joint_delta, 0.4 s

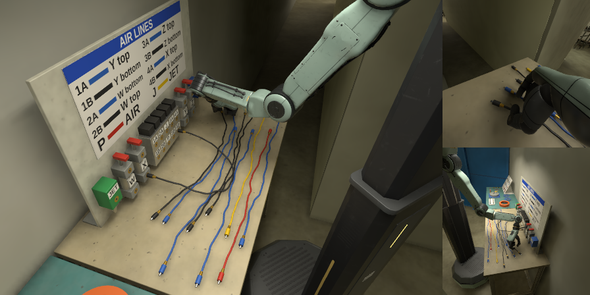R joints -24 21 66 -41 -95 139, 633 68 39, 42 -10 -90, -30 -95 -4, 10, tips 22 36 129, 23 77 131, 8 52 90, -14 48 80. Torso joints 794. Base. Camera -316 602 762, 66 -36 -66, -48 -88 0

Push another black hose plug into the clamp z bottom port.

R496467560491505461499t500500500i500500500m500500500r500500500 B500500500
